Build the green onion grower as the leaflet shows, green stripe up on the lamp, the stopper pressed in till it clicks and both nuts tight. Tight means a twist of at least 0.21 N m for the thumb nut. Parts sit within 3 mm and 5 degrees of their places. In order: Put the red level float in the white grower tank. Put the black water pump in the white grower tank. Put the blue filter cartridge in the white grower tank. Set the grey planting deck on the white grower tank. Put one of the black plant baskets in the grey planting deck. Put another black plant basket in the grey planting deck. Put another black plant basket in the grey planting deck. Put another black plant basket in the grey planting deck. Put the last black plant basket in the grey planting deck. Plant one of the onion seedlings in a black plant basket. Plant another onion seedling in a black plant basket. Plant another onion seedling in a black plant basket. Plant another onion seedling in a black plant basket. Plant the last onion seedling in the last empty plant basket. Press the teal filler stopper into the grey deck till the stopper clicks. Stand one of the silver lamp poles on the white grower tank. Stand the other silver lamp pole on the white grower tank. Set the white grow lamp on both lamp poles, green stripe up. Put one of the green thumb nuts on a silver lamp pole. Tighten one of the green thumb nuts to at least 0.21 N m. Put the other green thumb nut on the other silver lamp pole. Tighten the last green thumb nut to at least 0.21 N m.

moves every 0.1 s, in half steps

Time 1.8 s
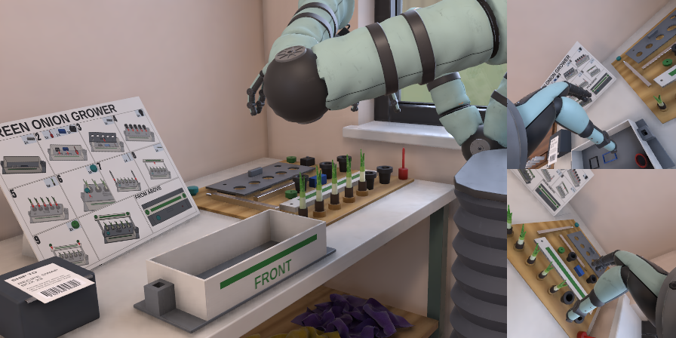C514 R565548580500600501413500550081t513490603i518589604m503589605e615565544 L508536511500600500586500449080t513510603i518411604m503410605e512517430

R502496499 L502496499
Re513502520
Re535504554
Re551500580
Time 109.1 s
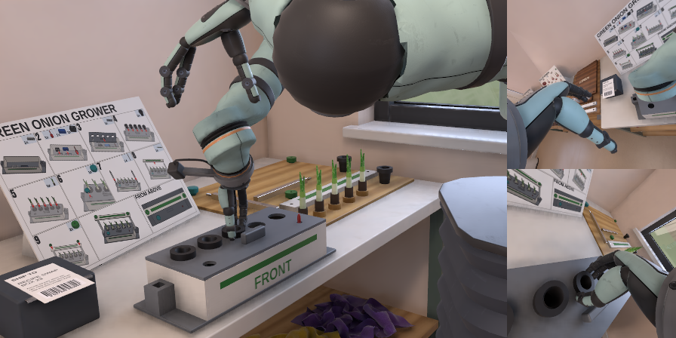C514 R486580481500600501516499599039t513513604i520566606m505564605e527499503 L484519427500600500599500483080t513510603i518411604m503410605e513502354

Rt500491500m500510500
Rt500495500i500506499m501508500
R503494501t500499500i500500499
R503474501t500502500i500498500
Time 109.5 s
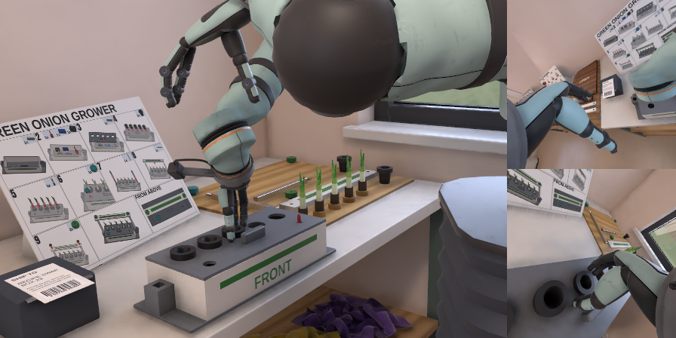C514 R486580481500600501516499599055t513506605i520573605m506574605e527498503 L484519427500600500599500483080t513510603i518411604m503410605e513502354

R504450505500504500500m500498500
R518436525500512500500m500496500
R536434547500520500500
R552452569499524498500
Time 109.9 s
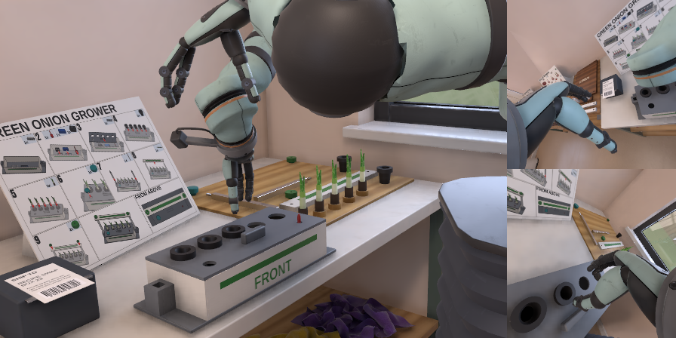C514 R490568486500600501525499597051t513508605i520571605m506572605e528488510 L484519426500600500599500483080t513510603i518411604m503410605e513502353

R561470584499526498500
R562482591501526497500e533484590
R563490592501526497500e540492590
R565496592502524499500e545496587
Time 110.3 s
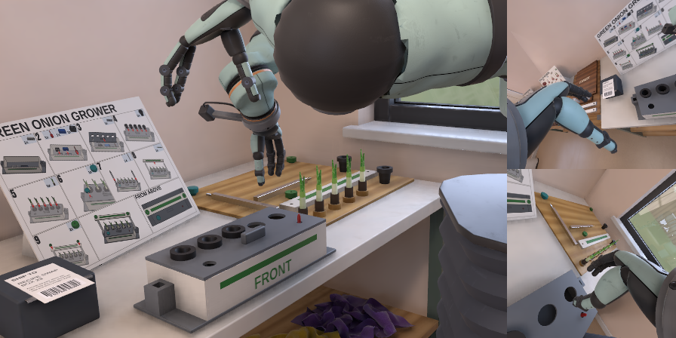C514 R503563505500600500543500590051t513508605i520571605m506571605e535483530 L484518427500600500599500483080t513510603i518411604m503410605e513502353

R566502589501524497500e549498581
R567500588499524498500
R568494590500524500500
R568496590501524497500
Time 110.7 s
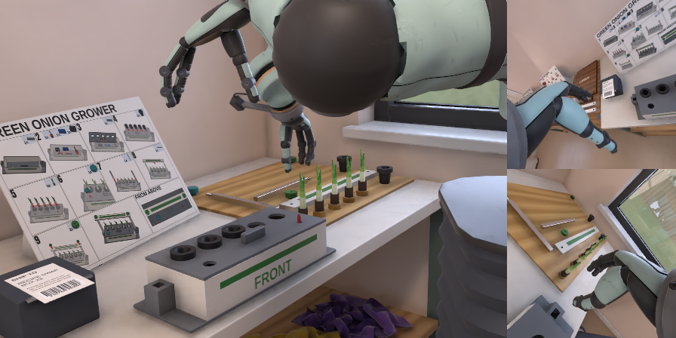C514 R517563525500600500558501582051t513508605i520571605m506571605e549482548 L484519427500600500599500483080t513510603i518411604m503410605e513502353

R567498588501524497500
R567496588502524499500
R565496587502524499500
R564498585499524498500
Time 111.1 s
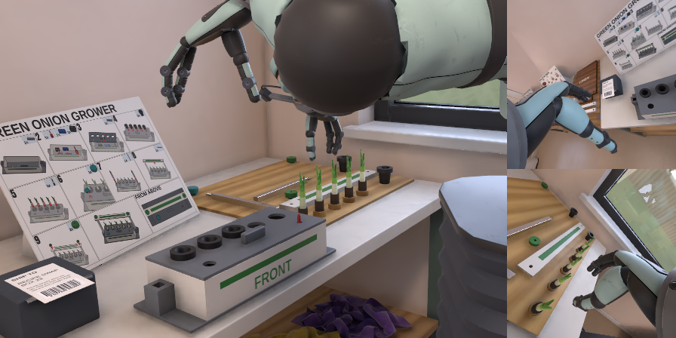C514 R532563545500600500572500570051t513508605i520571605m506571605e566479561 L484519427500600500599500483080t513510603i518411604m503410605e513502353

R568498584499524498500
R567500586502524499500
R565502587502524499500
R564500585502524499500
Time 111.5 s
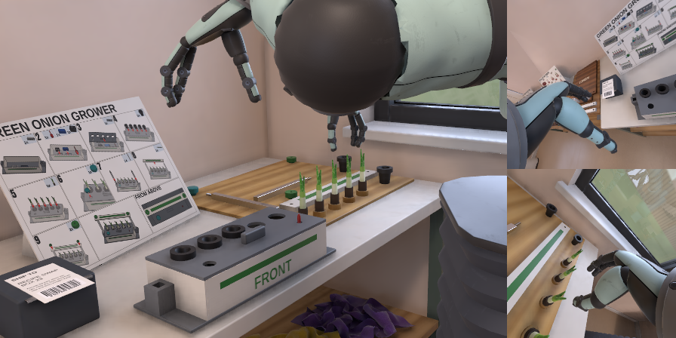C514 R547564564501600499584500555051t513508605i520571605m506571605e584478568 L484519427500600500599500483080t513510603i518411604m503410605e513502354

R562498586502524499500
R563498584502522499500
R562500582502522499500
R562504580500524500500
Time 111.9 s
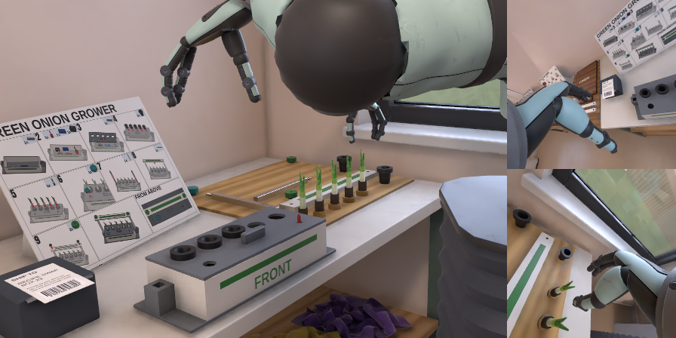C514 R561565584501600499592500539051t513508605i520571605m506571605e597477570 L484518427500600500599500483080t513510603i518411604m503410605e513502354

R560508581501524502500
R560520581503524501500
R557534575502526499500
R542552556502522499500
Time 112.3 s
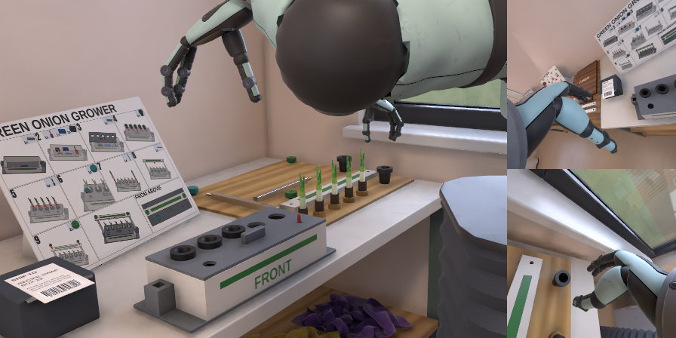C514 R574570602500600498598500520051t513508605i520571605m506571605e601479571 L485518427500600500599500483080t513510603i518411604m503410605e513502354

R525562537503518501500
R512550517503512501500
R505530502
R503512497500502500500
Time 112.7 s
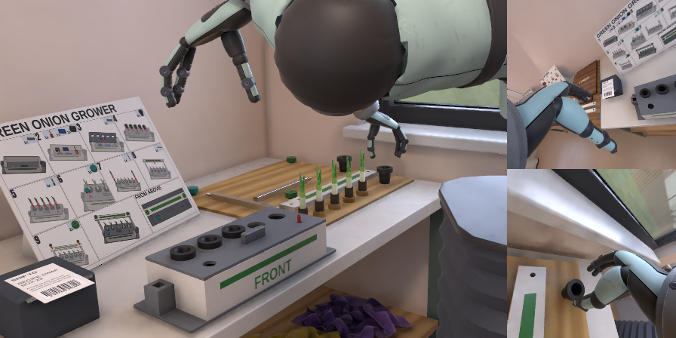C514 R577582607500600499599500510051t513508605i520571605m506571605e595486571 L484519427500600500599500483080t513510603i518411604m503410605e513502353

hold
R503498497
hold
R501500497
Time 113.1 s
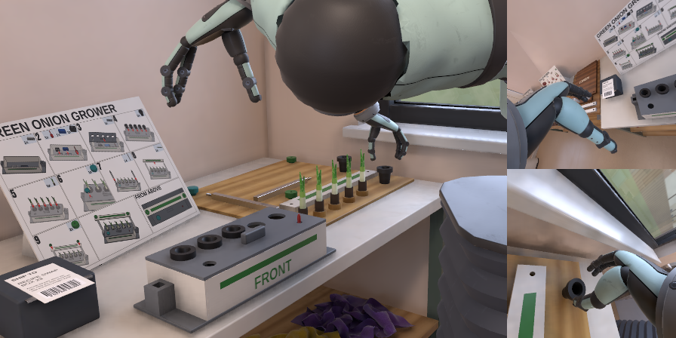C514 R578582607500600499599500510051t513508605i520571605m506571605e595487571 L485518427500600500599500483080t513510603i518411604m503410605e513502353

R498514496
R498530495503500501500
R498530496
R501520497
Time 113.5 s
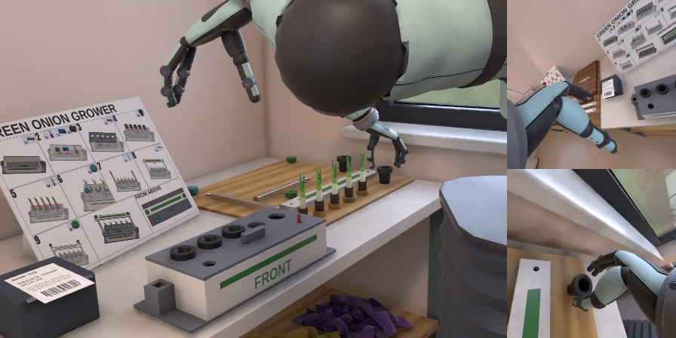C514 R577588607500600500599500510051t513508605i520571605m506571605e592490571 L484519427500600500599500483080t513510603i518411604m503410605e513502354

R504508498
hold
R501496497
Rt500502500i500497500m500497500
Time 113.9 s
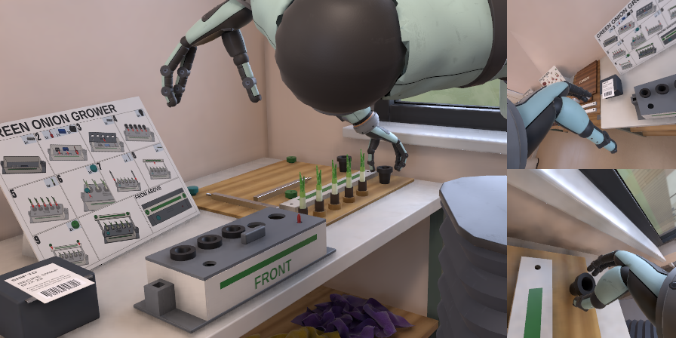C514 R577589607500600500600500510051t513508605i520571605m506571605e591491571 L485518427500600500599500483080t513510603i518411604m503410605e513502353

Rt500505500i500495500m500495500
Rm500495500
Rt500504500i500495500m500495500
Rt500504500i500495500m500495500
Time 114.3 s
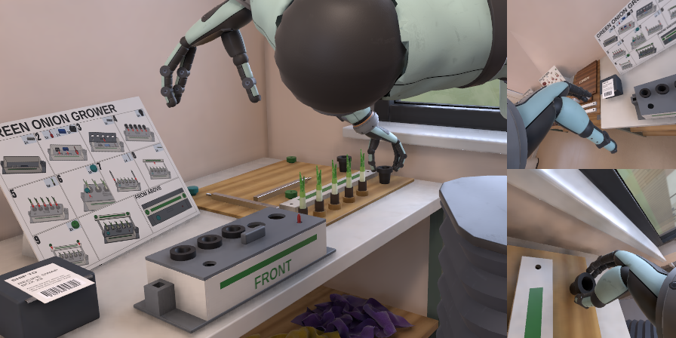C514 R577590607500600500599500510040t513512605i520565606m506565605e591491571 L484519427500600500599500483080t513510603i518411604m503410605e513502354

Rt500504500i500495500m500495500
Rt500504500i500495500m500495500
Rt500499500i500494500m499500500
R501492497t500501500i500499500m500499500
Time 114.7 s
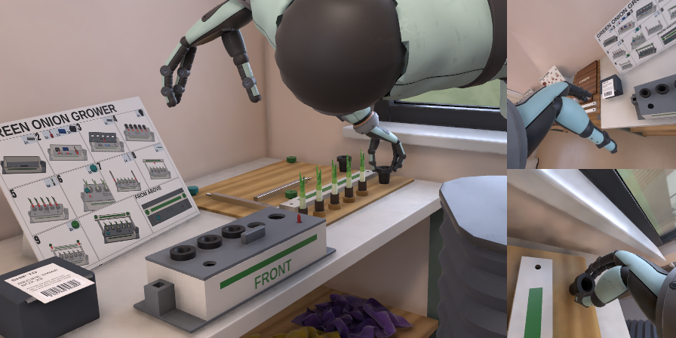C514 R577589607500600500599500510036t513513605i520560606m505563606e591491571 L484519427500600500599500483080t513510603i518411604m503410605e513502353

R502472499500498500500t500507499i500498499m500497499
R502448499500496500500t501514498i499496499m500494498
R502422499500492500500t501516497i499494498m500493498
R501402497500488500500
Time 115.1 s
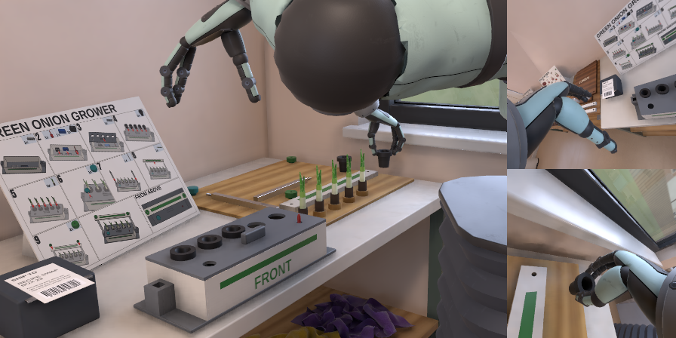C514 R577576607500600500599500515033t513515604i520561605m505562605e597484571 L484519427500600500599500483080t513510603i518411604m503410605e513502353

R496394491499484498500i499492498m500492498
R490396478499480498500i499492499
R474410457500478500500
R459428437499474498500
